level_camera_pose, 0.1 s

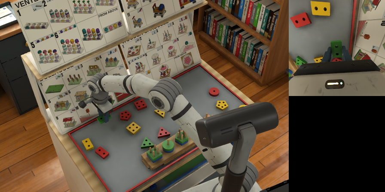R -231 1378 1136, 0 100 0, -61 0 79, 34. Base. Camera 2299, -2 74 68, 100 3 0
R442844534500600500439500579034 B500500500

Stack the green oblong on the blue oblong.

R455836532500600500439500580030
